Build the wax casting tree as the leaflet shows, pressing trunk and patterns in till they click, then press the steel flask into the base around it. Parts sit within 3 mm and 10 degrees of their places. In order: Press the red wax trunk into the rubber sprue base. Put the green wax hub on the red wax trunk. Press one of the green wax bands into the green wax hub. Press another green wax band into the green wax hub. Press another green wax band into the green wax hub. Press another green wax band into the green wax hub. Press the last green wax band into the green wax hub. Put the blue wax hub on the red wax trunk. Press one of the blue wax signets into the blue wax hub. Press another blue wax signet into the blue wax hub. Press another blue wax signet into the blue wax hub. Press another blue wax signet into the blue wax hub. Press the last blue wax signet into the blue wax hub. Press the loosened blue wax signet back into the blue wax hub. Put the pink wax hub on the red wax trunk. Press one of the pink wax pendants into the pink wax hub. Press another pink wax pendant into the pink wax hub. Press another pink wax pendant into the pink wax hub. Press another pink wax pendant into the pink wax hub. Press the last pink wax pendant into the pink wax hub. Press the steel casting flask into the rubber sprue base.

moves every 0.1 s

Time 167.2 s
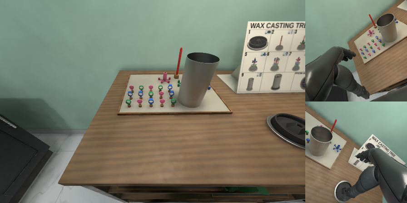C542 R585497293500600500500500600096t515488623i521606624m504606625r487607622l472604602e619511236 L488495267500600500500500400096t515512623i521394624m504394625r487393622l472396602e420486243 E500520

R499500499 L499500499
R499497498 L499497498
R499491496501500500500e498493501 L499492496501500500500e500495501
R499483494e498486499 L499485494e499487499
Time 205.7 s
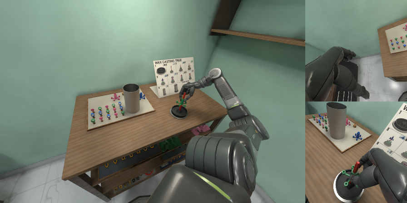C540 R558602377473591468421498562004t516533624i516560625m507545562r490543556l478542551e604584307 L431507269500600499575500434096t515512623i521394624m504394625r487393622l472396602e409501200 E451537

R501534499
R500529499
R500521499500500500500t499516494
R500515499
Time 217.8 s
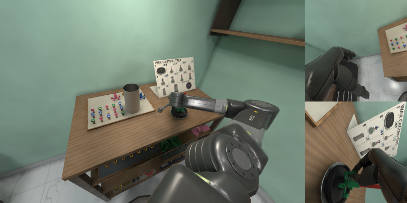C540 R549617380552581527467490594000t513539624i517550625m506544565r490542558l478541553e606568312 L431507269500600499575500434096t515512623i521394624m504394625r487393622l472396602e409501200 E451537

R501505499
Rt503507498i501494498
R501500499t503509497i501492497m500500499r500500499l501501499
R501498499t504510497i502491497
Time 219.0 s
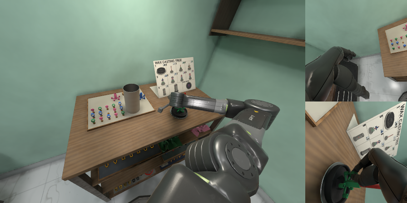C540 R550617380552581526467490594000t513538625i517549625m506544565r490542557l479542552e606567312 L431507269500600499575500434096t515512623i521394624m504394625r487393622l472396602e409501200 E451537

R501500500
hold
Rt502507498
Rt501503499i500499499
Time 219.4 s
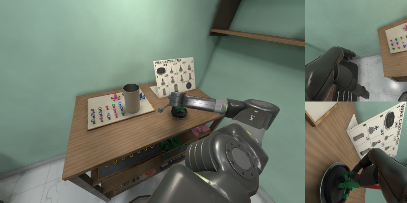C540 R550617380552581526467490594000t513538625i517549625m506544565r490542557l479542552e606567312 L431507269500600499575500434096t515512623i521394624m504394625r487393622l472396602e409501200 E451537

Rt500499500i500501500
Rt500499500
Rt500499500i499503501
Rt500499499i499504501
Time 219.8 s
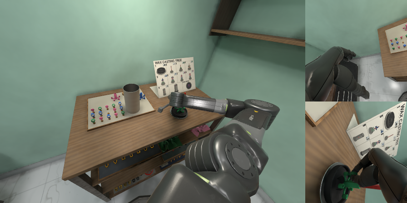C540 R550617380552581526467490594000t512535625i517549625m506544565r490542557l479542552e606567312 L431507269500600499575500434096t515512623i521394624m504394625r487393622l472396602e409501200 E451537

Rt501496499i499508501m500500501r500500501l500500501
Rt502493500i498518501m500499505r500499504l500500503
Rt502496500i498520500m500500506l500500503
Rt501500500i499508498m500500506r500500504l501498505
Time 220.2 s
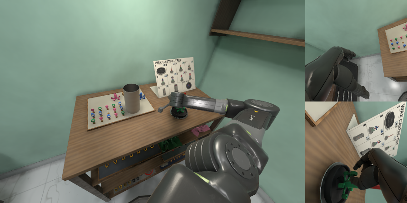C540 R550617380552581526467490594010t514530624i515566626m506544571r490541561l479541555e606567312 L431507269500600499575500434096t515512623i521394624m504394625r487393622l472396602e409501200 E451537

Rt501503500i500499499m500499503r500500503l501498503
Ri500495500m500500502l500500502
Rm500500502r500500502l500500502
hold
hold
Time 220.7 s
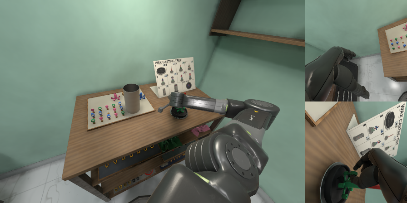C540 R550617380552581526467490594005t515532624i515562625m506543574r490541564l479540559e606567312 L431507269500600499575500434096t515512623i521394624m504394625r487393622l472396602e409501200 E451537

R500498497r500499501l500499501
R501497496
R501490496r500499501
R500484498
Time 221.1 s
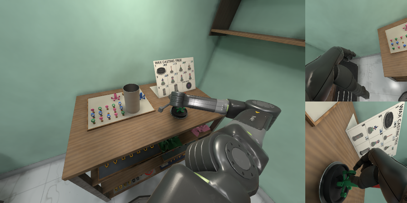C540 R550615380552581527467490594005t515532624i515562625m506543574r490540566l479539560e606567312 L431507269500600499575500434096t515512623i521394624m504394625r487393622l472396602e409501200 E451537

R496478498
R491476498t500497500i500502500
R479472499t500496500i500503500
R466468500t500497500
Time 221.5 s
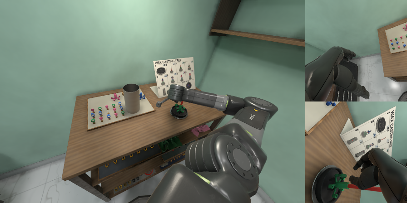C540 R544605380552581527467490594009t515530624i515563625m506543574r490540566l479539560e604566314 L431507269500600499575500434096t515512623i521394624m504394625r487393622l472396602e409501200 E451537

R455467500
R450468501
R447471501
R446473501500500499500
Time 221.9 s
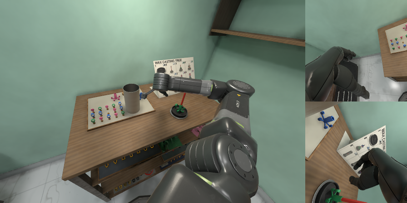C540 R528595380552581526467490594010t515529624i515564625m506543574r490540566l479539560e590558330 L431507269500600499575500434096t515512623i521394624m504394625r487393622l472396602e409501200 E451537

R446475501e443467534 Le499502503
R446476501501500498500
R445477502
R444479502
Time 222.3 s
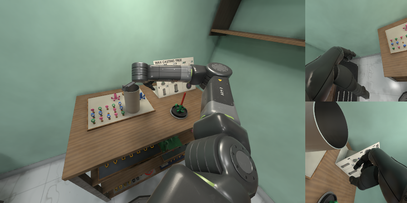C540 R506585382554580527467490594010t515529624i515564625m506543574r490540566l479539560e568546341 L431507269500600499575500434096t515512623i521394624m504394625r487393622l472396602e409501200 E451537

R444481502500500499500
R444482502e439478508
R443485502500499499500
R442487503501499499500
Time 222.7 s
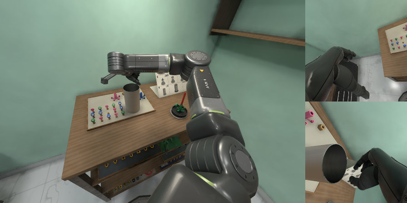C540 R485578383555579527467491594010t515529624i515564625m506543574r490540566l479539560e546537344 L431507269500600499575500434096t515512623i521394624m504394625r487393622l472396602e409501200 E451537

R441493502
R442500501500500499500
R444511500500499499500
R447521499501499499500e439510489
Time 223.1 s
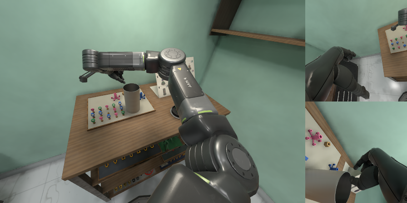C540 R462578384557578526467492594010t515529624i515564625m506543574r490540566l479539560e523536343 L431507269500600499575500434096t515512623i521394624m504394625r487393622l472396602e410501200 E451537

R454533497501499499500
R462541494501500499500
R471550493501500499500
R477554492
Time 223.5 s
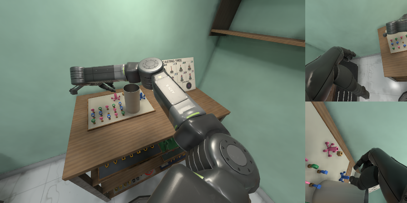C540 R445593383558577527467493594010t515529624i515564625m506543574r490540566l479539560e505544339 L431507269500600499575500434096t515512623i521394624m504394625r487393622l472396602e409501200 E451537

R484555491501499500500e472530490
R489553491
R494544493
R498534495
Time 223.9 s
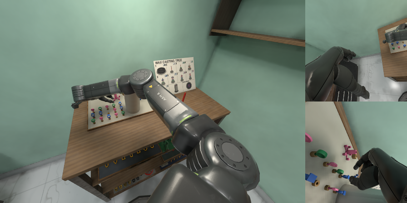C540 R440614381558576527466492594010t515529624i515564625m506543574r490540566l479539560e497554336 L431507269500600499575500434096t515512623i521394624m504394625r487393622l472396602e410501200 E451537

R500518498
hold
hold
R501499498
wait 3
R502499498
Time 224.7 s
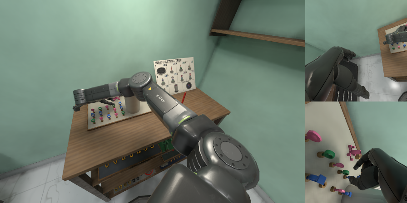C540 R440618380558577528466492594010t515529624i515564625m506543574r490540566l479539560e497557335 L431507269500600499575500434096t515512623i521394624m504394625r487393622l472396602e410501200 E451537

hold
hold
hold
R500507497
R500514497
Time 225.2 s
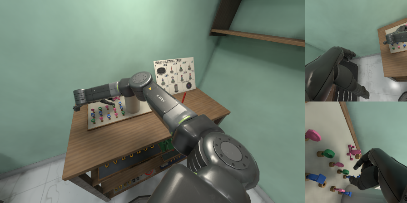C540 R440619380558577528466492594010t515529624i515564625m506543574r490540566l479539560e497558336 L431507269500600499575500434096t515512623i521394624m504394625r487393622l472396602e410501200 E451537

R500518497
R500515498500501500500
R500509498
R500504498500500500500
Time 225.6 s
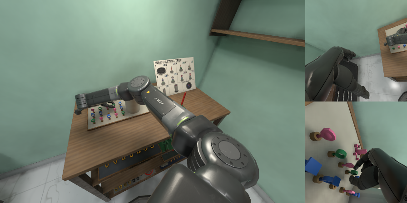C540 R440625380558577527467492594010t515529624i515564625m506543574r490540566l479539560e495561335 L431507269500600499575500434096t515512623i521394624m504394625r487393622l472396602e410501200 E451537

hold
R501499498t500504500i500497500
Rt500506500i500495500
Ri500495500
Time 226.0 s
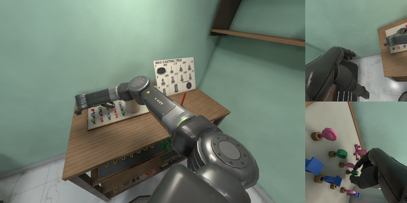C540 R440625380558577527466492594005t515532624i516562626m506543574r490540566l479539560e495561335 L431507269500600499575500434096t515512623i521394624m504394625r487393622l472396602e410501200 E451537

Rt500505500i500495500
Rt500505500i501495500
Ri501495500
Rt500505500i501494500
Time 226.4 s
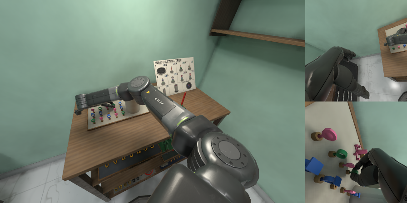C540 R440625380558577527467492594000t515538625i516555626m506543574r490540566l479539560e495561335 L431507269500600499575500434096t515512623i521394624m504394625r487393622l472396602e410501200 E451537

Rt500505500i500495500
R501498498t500502499i500497499
R501492498t501506497i501493497m500500498r500500498l500500498
R501485498m500500497r500500497l501500497
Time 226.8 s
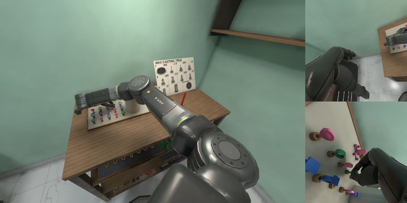C540 R440623380558577527467492594000t515540624i517552625m506543573r490540565l479539559e496561335 L431507269500600499575500434096t515512623i521394624m504394625r487393622l472396602e410501200 E451537

R501480498t501507498i501493498m500500497
R501482498i501493498m500500497r500500497l501501497
R501488499t501507498m500500497r500500497
Rm500500497l500500498
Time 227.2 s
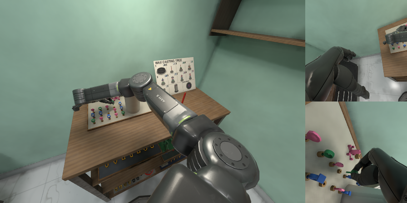C540 R440618380558577527466492594000t515540624i517552625m506544569r491540561l479540555e497558336 L431507269500600499575500434096t515512623i521394624m504394625r487393622l472396602e410501200 E451537

Ri501494498m500500497r500501497l500500498
Rm500500497
Rl500501499
R501494497m500501498r499501499l500501499e495497497
R501484495e498492498
